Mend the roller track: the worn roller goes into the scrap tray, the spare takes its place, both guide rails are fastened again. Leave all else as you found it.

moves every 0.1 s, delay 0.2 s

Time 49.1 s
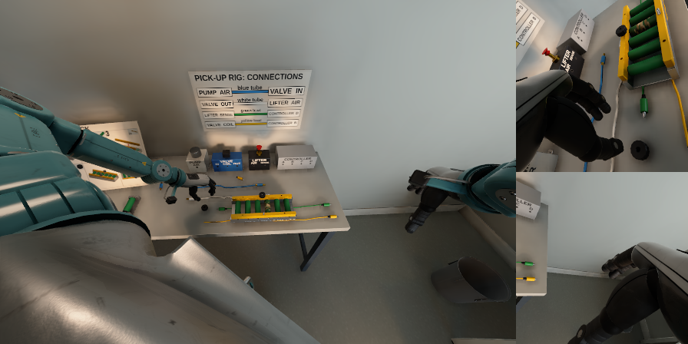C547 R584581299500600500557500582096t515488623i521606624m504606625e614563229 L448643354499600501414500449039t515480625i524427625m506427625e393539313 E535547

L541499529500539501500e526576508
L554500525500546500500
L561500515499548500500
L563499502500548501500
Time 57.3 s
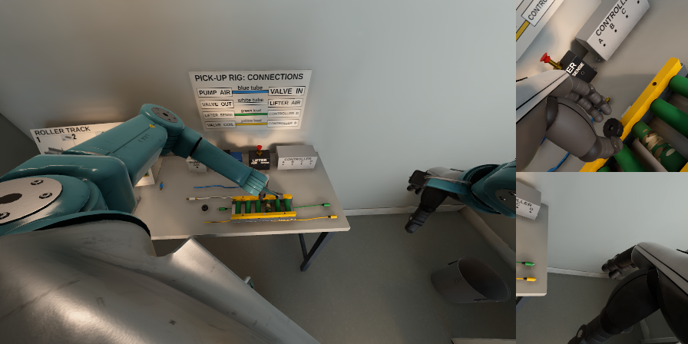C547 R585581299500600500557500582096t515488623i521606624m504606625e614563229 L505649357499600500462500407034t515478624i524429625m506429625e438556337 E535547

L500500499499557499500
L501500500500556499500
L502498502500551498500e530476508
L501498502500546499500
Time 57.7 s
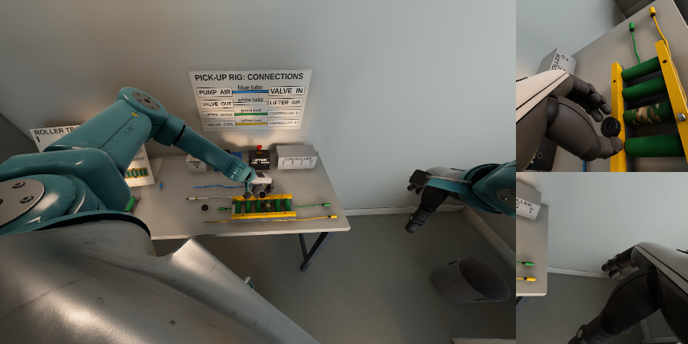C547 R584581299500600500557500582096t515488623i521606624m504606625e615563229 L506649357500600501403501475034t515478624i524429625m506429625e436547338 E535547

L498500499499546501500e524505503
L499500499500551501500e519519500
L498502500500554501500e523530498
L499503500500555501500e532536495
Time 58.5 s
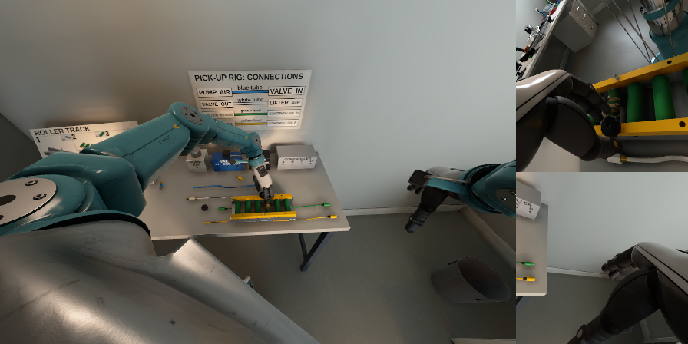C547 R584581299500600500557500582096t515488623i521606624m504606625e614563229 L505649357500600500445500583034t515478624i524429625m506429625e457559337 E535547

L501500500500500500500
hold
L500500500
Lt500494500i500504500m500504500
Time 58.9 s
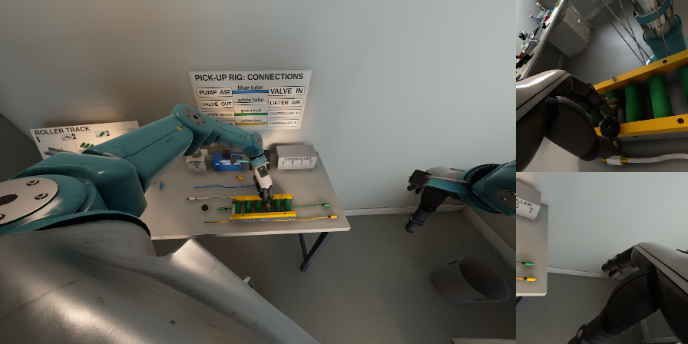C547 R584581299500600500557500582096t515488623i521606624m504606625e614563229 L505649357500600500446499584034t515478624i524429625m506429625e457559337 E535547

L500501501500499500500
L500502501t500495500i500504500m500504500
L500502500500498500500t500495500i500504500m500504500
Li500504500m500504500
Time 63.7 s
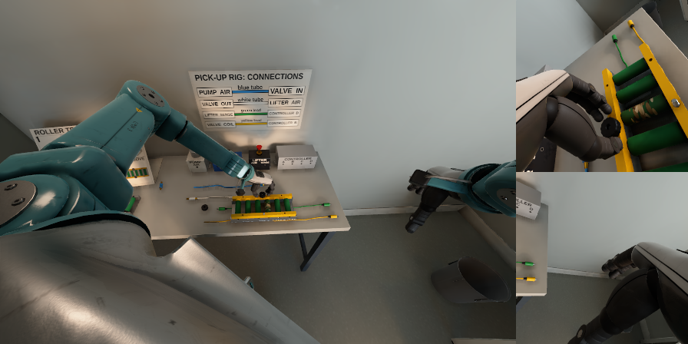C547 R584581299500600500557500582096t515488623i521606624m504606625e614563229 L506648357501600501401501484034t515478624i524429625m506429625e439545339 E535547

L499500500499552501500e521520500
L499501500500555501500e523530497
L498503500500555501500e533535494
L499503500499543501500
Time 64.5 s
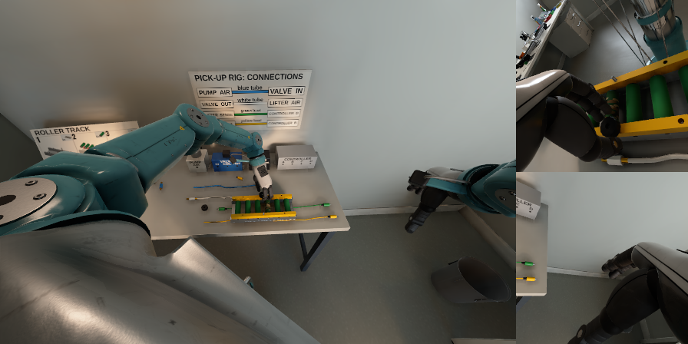C547 R584581299500600500557500582096t515488623i521606624m504606625e614563229 L505649357500600500446500584034t515478624i524429625m506429625e459559337 E535547

Lt500495500i500505500m500505500
L501501500501499500500
L500502500i500505500m500505500e494503500
L499501500500498500500t500496500i500505500m500505500e493505500
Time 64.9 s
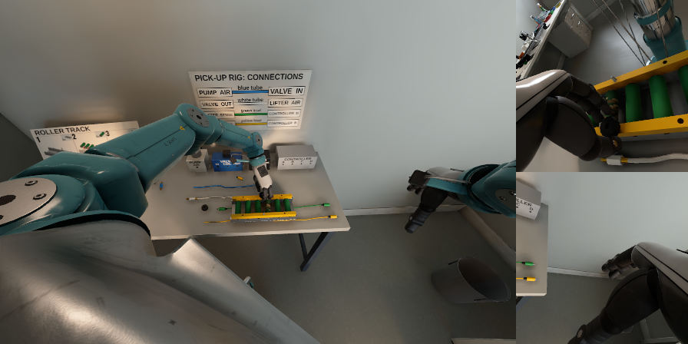C547 R584581299500600500557500582096t515488623i521606624m504606625e614563229 L505649357500600501445499583026t515474624i524433625m506433625e459558338 E535547

Li500505500m500505500
L500501500500498500500t500499499i499502499m500501499
Lt501492498i499504498m500504498
L499501500500498500500t502484496i498507498m500507497
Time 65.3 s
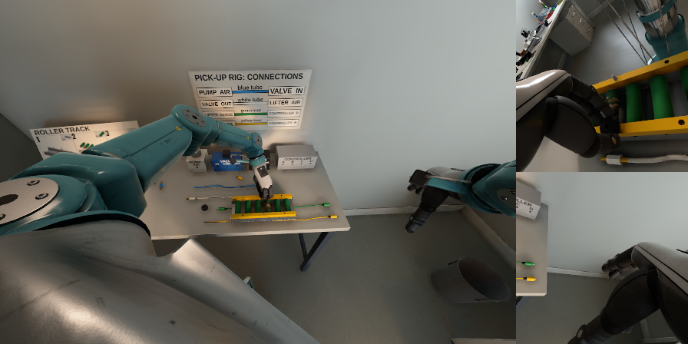C547 R584581299500600500557500582096t515488623i521606624m504606625e614563229 L505649357500600500443500582023t515473624i524436626m506435626e457559338 E535547

L499500501500486500500t502483495i499508498m499508497
L500500500500465500500t502483495i499509498m499509497
L500500500500450499500i499510497
L500500500500445499500
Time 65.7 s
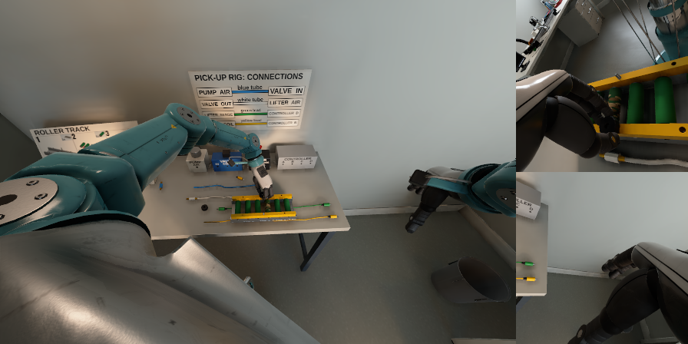C547 R584581299500600500557500582096t515488623i521606624m504606625e614563229 L505650357499600500418499558020t515471624i524436625m506436625e449557338 E535547

L500500500500444499500
L502500500500444499500
L502499500500446499500e509474504
L501499501500450499500e508489502
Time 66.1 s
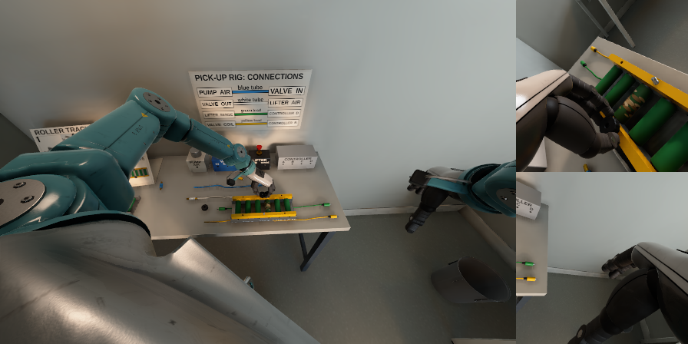C547 R584581299500600500557500582096t515488623i521606624m504606625e615563229 L505650357500600500401500489020t515472624i525437625m506437625e438547339 E535547

L500500501500452500500t503481494i498507498e501504500
L500500501501450500500e494522497
L500500501500447501500e494536494
L499500501500445501500
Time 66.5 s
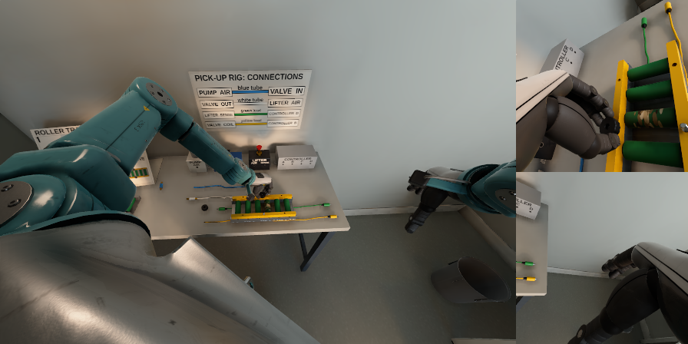C547 R584581299500600500557500582096t515488623i521606624m504606625e614563229 L505650357501600500435501424020t514472624i524437625m506437625e439548339 E535547

L500500501500445501500
L500500501500445500500
L500500501501445500500e537520496
L500500501501444501500
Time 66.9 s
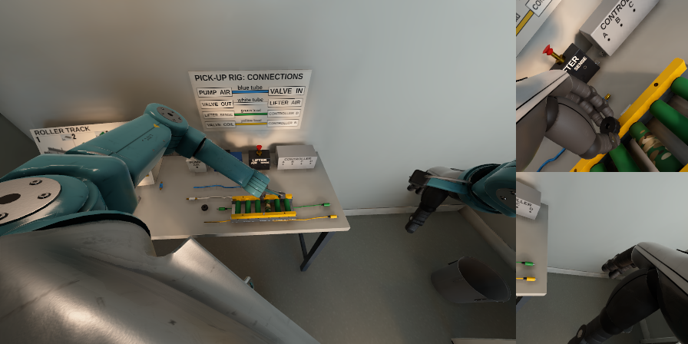C547 R584581299500600500557500582096t515488623i521606624m504606625e614563229 L505650357501600500511499401020t515472624i524437625m506437625e447561337 E535547

L500500501500450501500e534513494
L500500501500470500500
hold
hold
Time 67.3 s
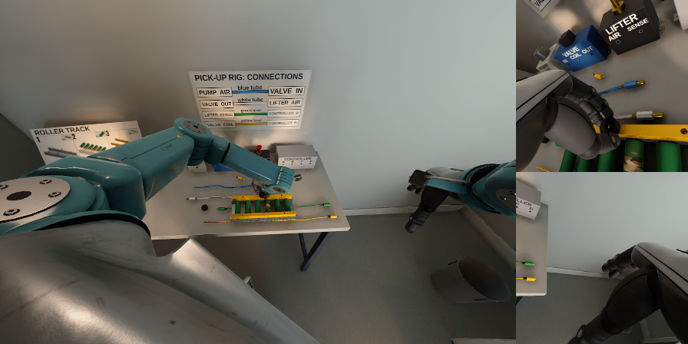C547 R584581299500600500557500582096t515488623i521606624m504606625e614563229 L505649357500600500570500429020t515472624i524437625m506437625e459566335 E535547

L500500500500500500500
hold
Lt501487497i499506498m500505498
L499500501500501500500t500496499i500502499m500502499
L499499501t500501500i500499500m500499500
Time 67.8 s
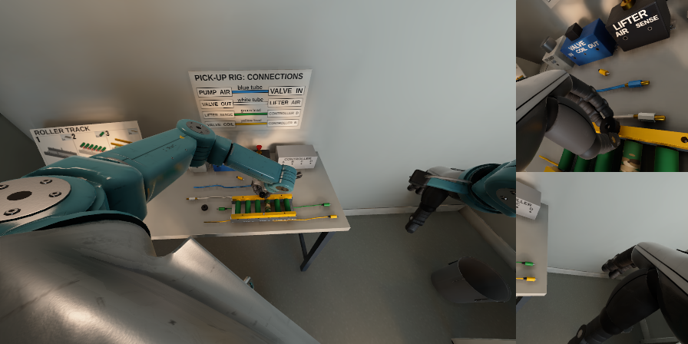C547 R584581299500600500557500582096t515488623i521606624m504606625e614563229 L505649357500600500571500430020t515472624i524436625m506437625e460566335 E535547

L500499501500502500500t500501500
L500498500500507500500t500501500i500498500m500498500
L500497500500526500500t500501500i500497500m500497500
L500497500500546500500t500504500i500494500m500494500
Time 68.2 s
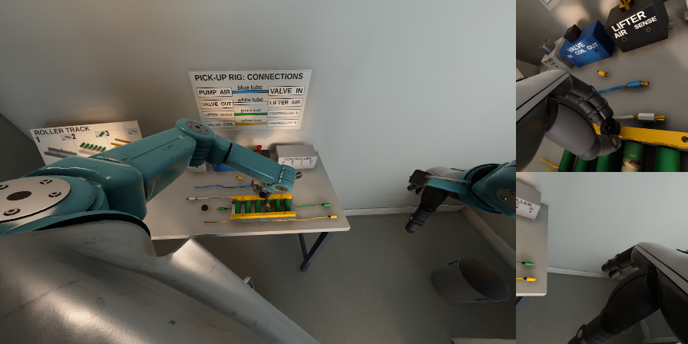C547 R584581299500600500557500582096t515488623i521606624m504606625e614563229 L505649357500600500568500426025t515475624i524435625m506436625e459566335 E535547

L500498500500554500500e464481506
L500499500500556500500t500502500m500496500
L500500499500556500500e463480501
L500500499500556500500
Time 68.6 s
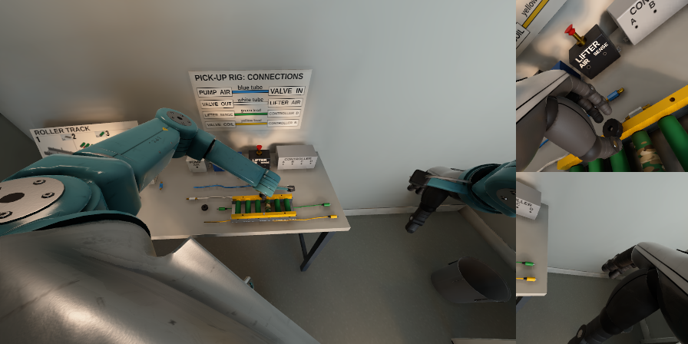C547 R584581299500600500557500582096t515488623i521606624m504606625e614563229 L505648357500600500490500401034t515478624i524429625m506429625e445559337 E535547

L500500499499556500500m501500500
L499501500499556500500e476488497
L500501500499556499500
L501500500499554499500
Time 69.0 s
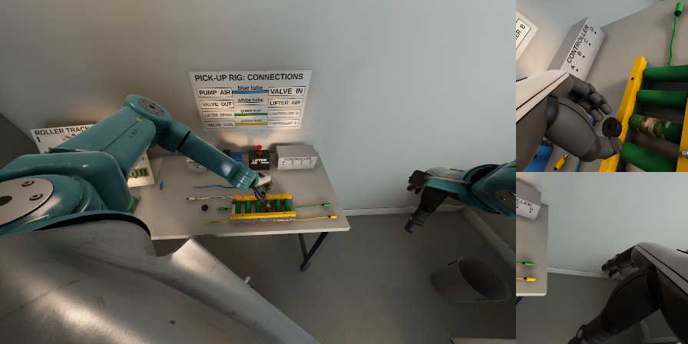C547 R585581299500600500557500582096t515488623i521606624m504606625e615563229 L505649357499600500419499441034t515478624i524429625m507429625e433552337 E535547

L502497502500545498500
L501497503500536499500e525488505
L500499501500533501500
L498501500500538501500e516510501
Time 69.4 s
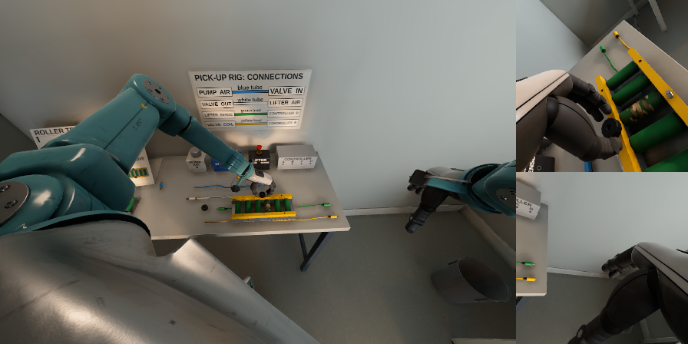C547 R584581299500600500557500582096t515488623i521606624m504606625e614563229 L505648357501600501400501495034t515478624i524429625m507429625e441544339 E535547

L501500501500547500500e515523499
L500502500500553501500e522532497
L499503500500555501500e534537495
L499503499499541501500
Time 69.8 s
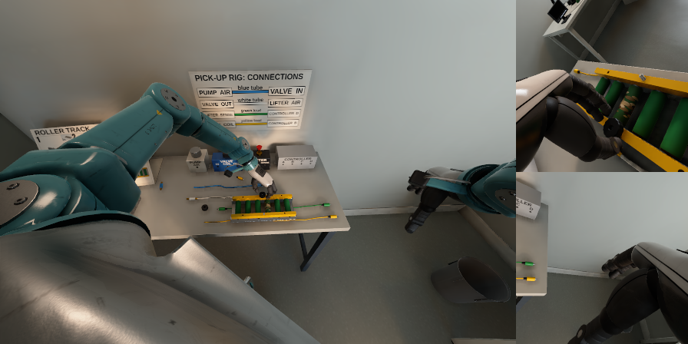C547 R585581299500600500557500582096t515488623i521606624m504606625e614563229 L505648357501600501419500558034t515478624i524429625m507429625e449552339 E535547

L500501499499519501500e516514495
hold
hold
L500501500
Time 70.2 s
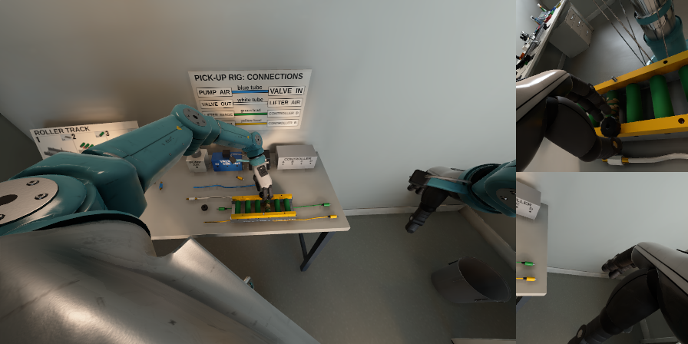C547 R584581299500600500557500582096t515488623i521606624m504606625e615563229 L505649357500600500446500584034t515478624i524429625m507429625e457559337 E535547

L501501500500499500500t501495500i500505500m500505500
L500502499
L500501500500498500500i500505500m500505500
L500501500t500496500i500505500m500505500
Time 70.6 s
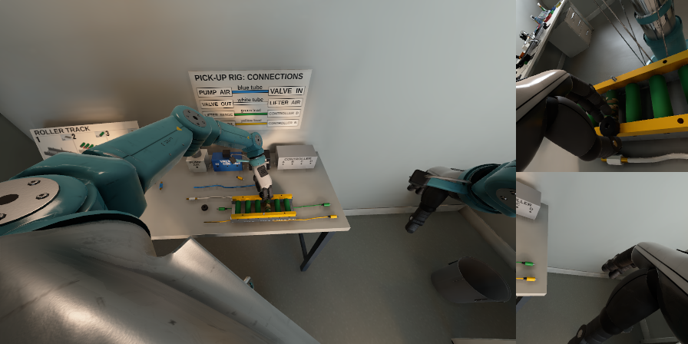C547 R584581299500600500557500582096t515488623i521606624m504606625e614563229 L505649357500600500445500583026t515474624i524433625m507433625e457560337 E535547

L500500500501498500500i500505500m499500500
Lt500501500i500501500m500501500
L500500501500498500500t500494498i499502499m500504498
L500501501500494500500t501488497i499505498m500507498
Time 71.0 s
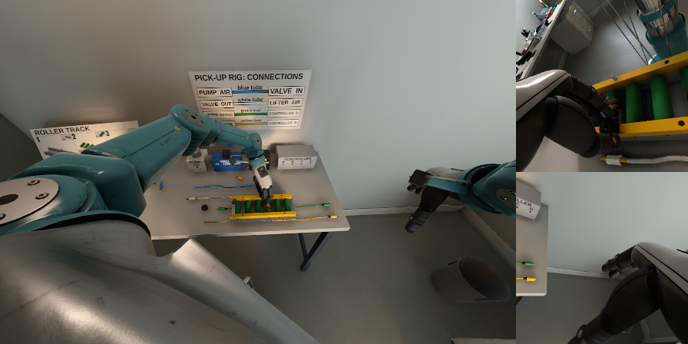C547 R584581299500600500557500582096t515488623i521606624m504606625e614563229 L505649357500600501443499582023t515473624i524436626m506434626e456559338 E535547

L500501501500476500500i499506498
L500500501500457500500t501489497i499506498m499506498
L499500500500447499500t501488497i499507498m499507498
L500500500500444499500t501486496m500508497
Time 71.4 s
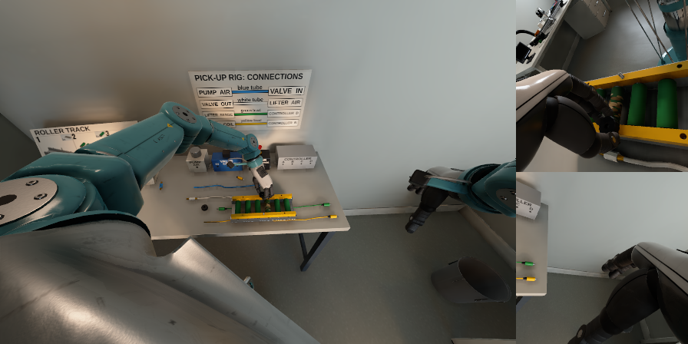C547 R584581299500600500557500582096t515488623i521606624m504606625e615563229 L505650357499600500413499550020t515471624i524436625m506435625e447556338 E535547

L501500500500444499500t501485496i498509498
L502499500500446499500t501484496m500508497
L501499501500454499500t502484495e511479504
L500499501500463500500t503483495e504494501
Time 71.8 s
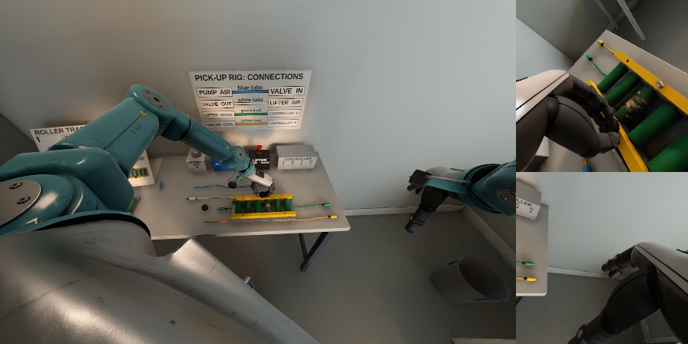C547 R585581299500600500557500582096t515488623i521606624m504606625e615563229 L505650357500600500402500480020t515471624i524437625m507436625e440545339 E535547

L499500501501469501500
L500500501501465500500e495513498
L500500501500455499500e490529495
L500500501500448500500e497536494
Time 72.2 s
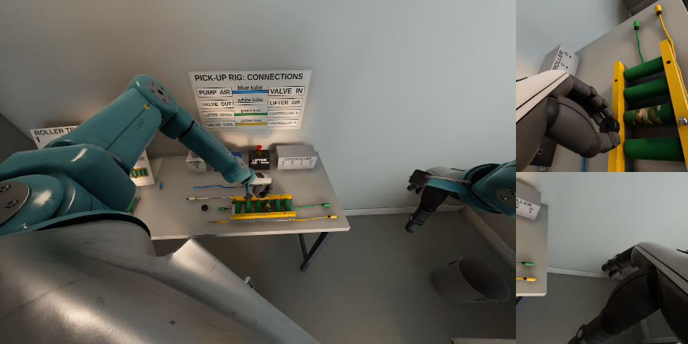C547 R584581299500600500557500582096t515488623i521606624m504606625e614563229 L505650357500600500426500433020t516471624i524437625m506437625e440546339 E535547

L499500501500446501500
L499500501500445501500
L499500501501445500500
L499500501501445500500e538518496
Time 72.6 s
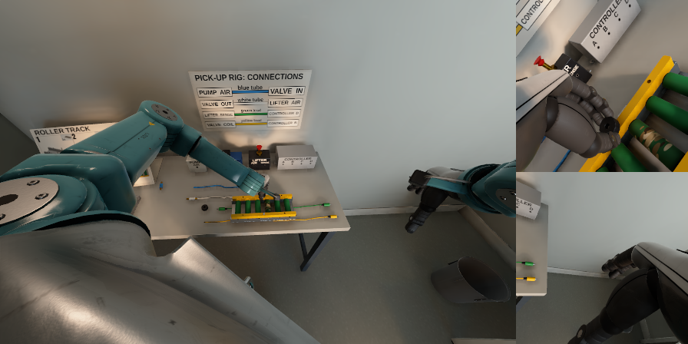C547 R584581299500600500557500582096t515488623i521606624m504606625e614563229 L505650357500600499497499400020t516471624i524437625m506437625e444559337 E535547

L499500501501445501500
L499500500500455501500
L499500500500477501500t500483495
hold
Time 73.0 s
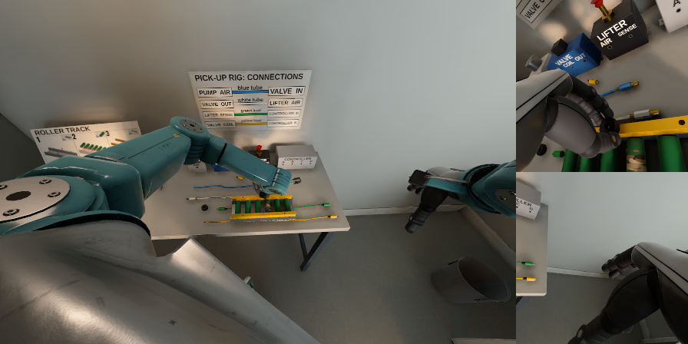C547 R584581299500600500557500582096t515488623i521606624m504606625e614563229 L505650357500600500567500426020t516471624i524437625m506437625e458567335 E535547

hold
L499500500500500500500
Lt500490498i499504499m500504499
L499500500500501500500t500499500i500501500m500501500
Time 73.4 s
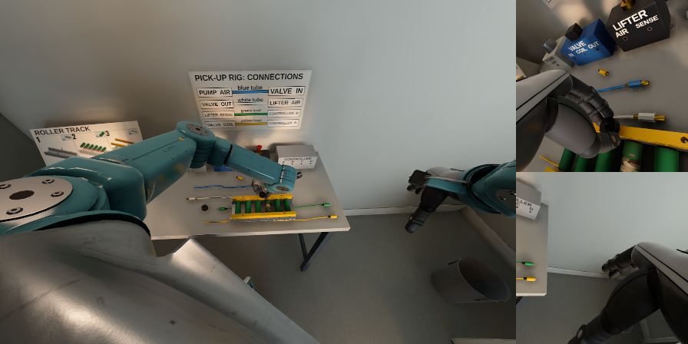C547 R584581299500600500557500582096t515488623i521606624m504606625e614563229 L505650357500600500572500430020t515471624i524437625m506437625e459567334 E535547

L499499500500502500500t500501500i500499500m500499500
L499499500500503500500t500501500i500498500m500498500
L499498500500513500500t500501500i500498500m500498500
L500497501500533500500t500502500i500497500m500497500e480486507
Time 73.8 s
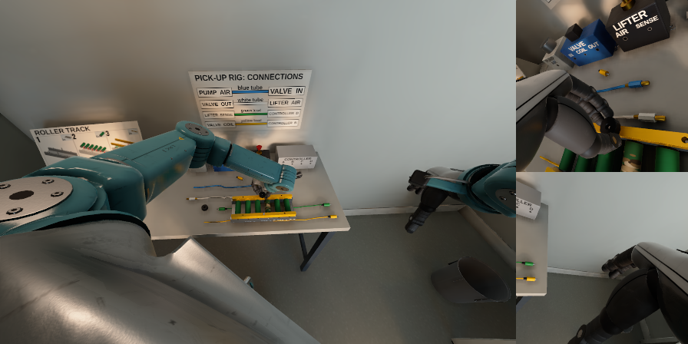C547 R584581299500600500557500582096t515488623i521606624m504606625e614563229 L505649357500600500569500427024t516474625i524435626m507435625e459567335 E535547

L500497501500549500500t500505500i500494500m500495500
L500498500500555500500t499505500m500495500e463480506
L500499499500557500500
L501500499500557500500t499500500e463480500
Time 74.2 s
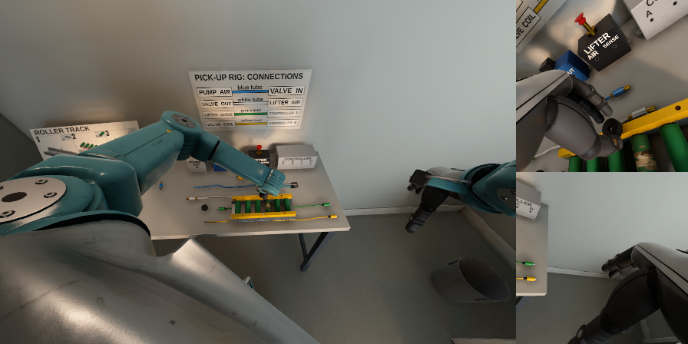C547 R584581299500600500557500582096t515488623i521606624m504606625e614563229 L505648357499600500515500401033t515478625i524430626m507430626e448560337 E535547

L500500500500556499500t500499500
L500500500499556499500e469486496
L499500499499557500500
L501500499499557499500
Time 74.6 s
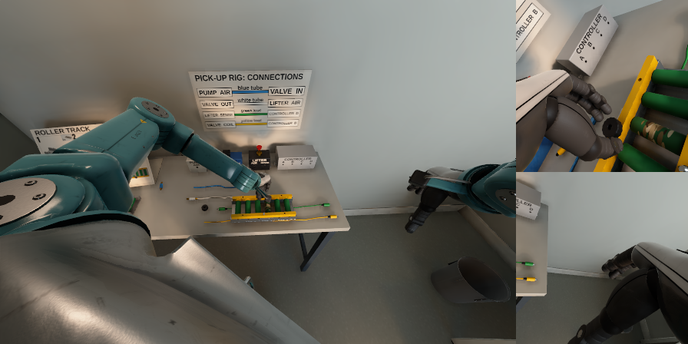C547 R585581299500600500557500582096t515488623i521606624m504606625e614563229 L505649357499600500437500422035t515478625i524429626m507429626e433554337 E535547

L502499501500550499500
L502497503501536499500
L500498502500526499500e519490504
L499500501499523500500e513499502
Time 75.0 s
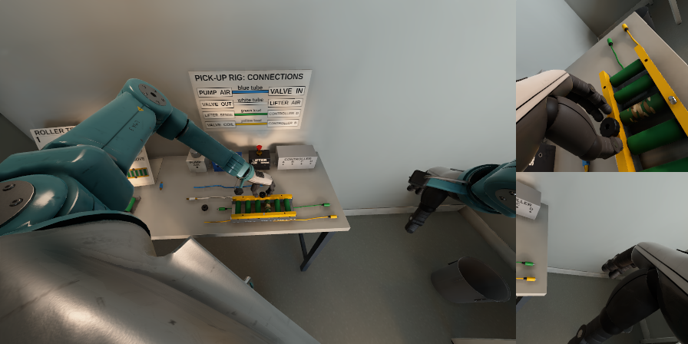C547 R584581299500600500557500582096t515488623i521606624m504606625e614563229 L505648357500600501402500482035t515478625i524429626m507429626e439544339 E535547

L499500500499522501500
L501500500500528501500e509509500
L502499500500542500500e512521499
L499501500500552500500e521530498
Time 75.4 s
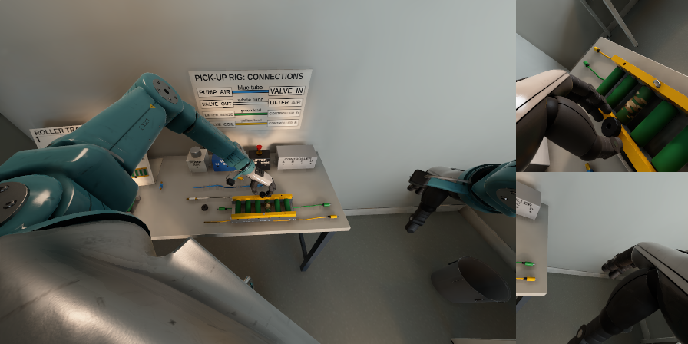C547 R584581299500600500557500582096t515488623i521606624m504606625e614563229 L505648357501600500402500520035t515478625i524429626m507429626e444545340 E535547

L499503501500555501500e532534494
L499503500500545501500
L499502499500523501500
hold
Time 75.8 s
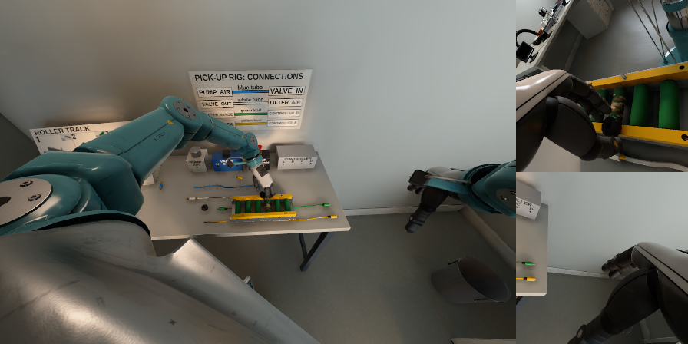C547 R584581299500600500557500582096t515488623i521606624m504606625e614563229 L505649357500600500441500581035t515478625i524429626m507429626e456558338 E535547

L500500500500501500500
L501500500
hold
hold
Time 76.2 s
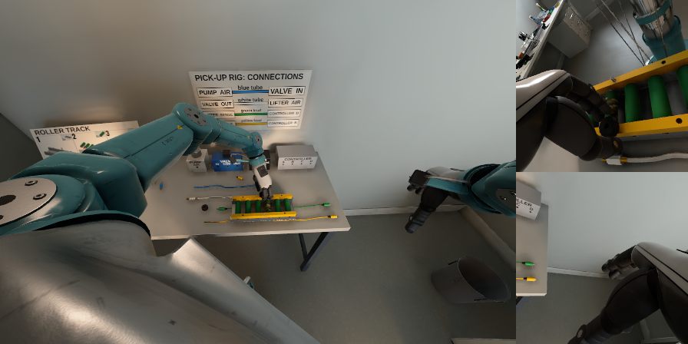C547 R584581299500600500557500582096t515488623i521606624m504606625e614563229 L505649357500600500446500584035t515478625i524429626m507429626e458558338 E535547

L500501500500499500500t500497500i500504500m500503500
L500502500500498500500t500494500i500507500m500506500
hold
L501500500500498500500t500495500i500507500m500506500
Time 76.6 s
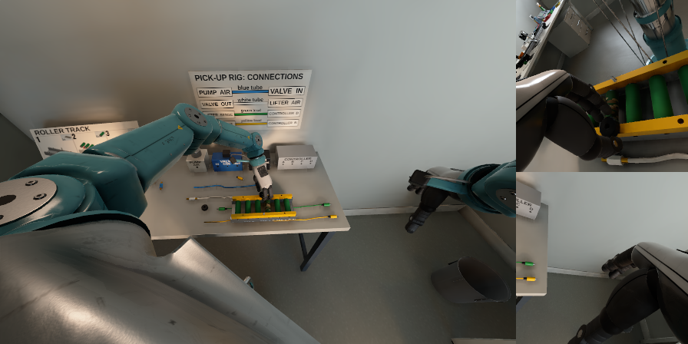C547 R584581299500600500557500582096t515488623i521606624m504606625e614563229 L505649357500600500445500583029t515475625i524432626m507432626e458559338 E535547

Lt500495500i500507500m500503500
L500500501500498500500t500498499i500502499
Lt501492498i499504498m500504498
L500500501500495500500t501485495i498507497m499507496
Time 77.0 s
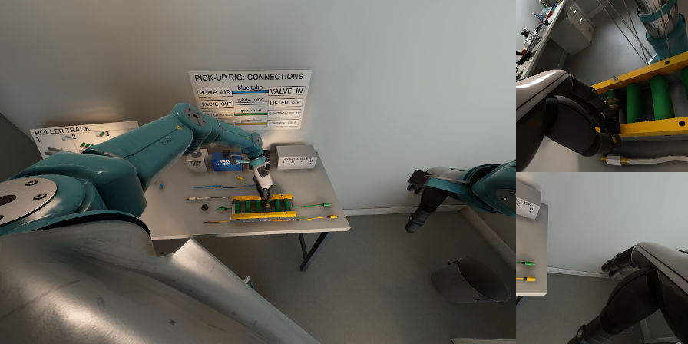C547 R584581299500600500557500582096t515488623i521606624m504606625e614563229 L505649357500600500443500582022t515473625i524437626m507435626e457559338 E535547

L500500500500476500500t501481494i498510497m499510496
L500500500500456499500
L500499500500446499500i498510497
L500499501500445500500
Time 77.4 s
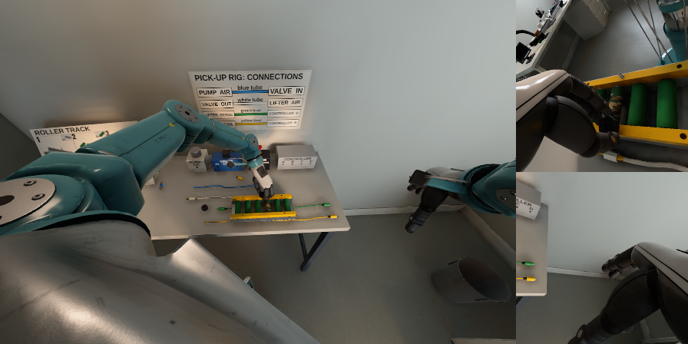C547 R584581299500600500557500582096t515488623i521606624m504606625e614563229 L505650357500600500418500558019t515471624i524437625m506436625e448555338 E535547

L501499500500445500500
L502499500500446499500
L501499501501454498500e508483503
L500499502501462500500e504493501
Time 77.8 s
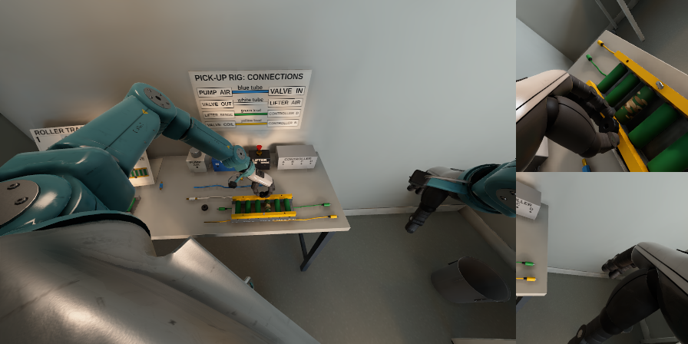C547 R585581299500600500557500582096t515488623i521606624m504606625e615563229 L505650356500600499402500480019t514471624i524438625m506436625e440545339 E535547

L500499502500466501500
L501499502500462500500e495514498
L501499501501453500500e491530495
L500499501501447501500t504481494e501535495
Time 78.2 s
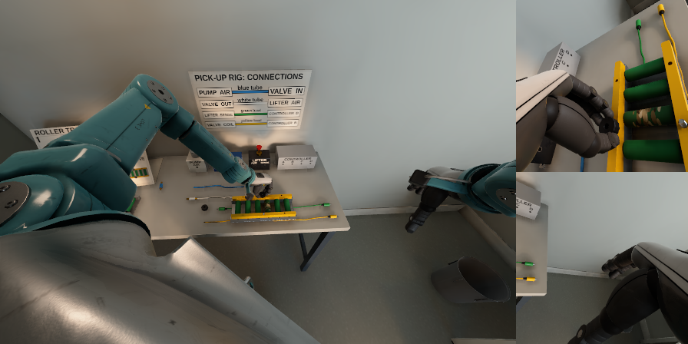C547 R584581299500600500557500582096t515488623i521606624m504606625e614563229 L505650357501600500428500430019t514472624i523438625m506437625e440546339 E535547

L499499501500445500500
L499499501500445500500
L499499501501445501500e536519497
L499499501501445501500
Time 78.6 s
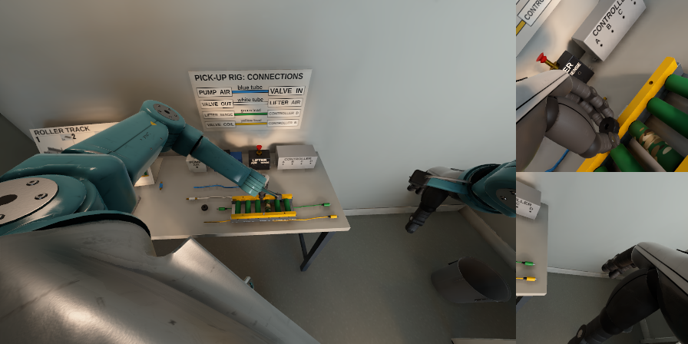C547 R584581299500600500557500582096t515488623i521606624m504606625e614563229 L505649357501600499511499401019t515471624i524438625m506436625e445559337 E535547

L500500501501445501500e537518493
L500499500500459501500
L499499500500481500500
hold
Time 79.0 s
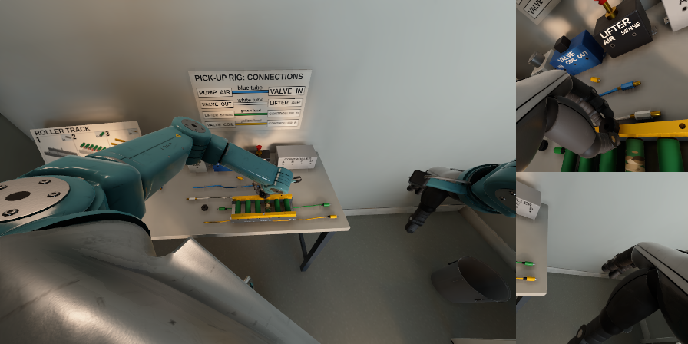C547 R584581299500600500557500582096t515488623i521606624m504606625e614563229 L505649357500600500569500428019t515471624i524437625m506436625e459566335 E535547

hold
Lt502483495i499509497m500507497
L500499500500502501500t501492498i499504499m500504499
Lt500501500i499500500m500500501
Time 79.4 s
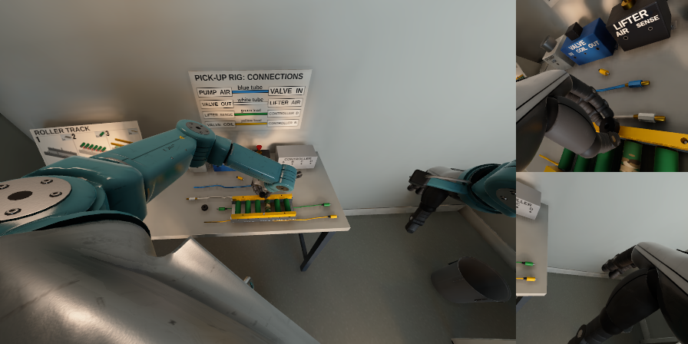C547 R584581299500600500557500582096t515488623i521606624m504606625e614563229 L505649357500600500572500430020t515471624i524437625m506437625e460567335 E535547

L500498500500502500500i500499500m500499500
L500498500500506500500t500501500i500498500m500498499
L500497500500524500500t500501500i500498500m500498499e485489505
L500497501500544500500t500503500i500497500m500497500
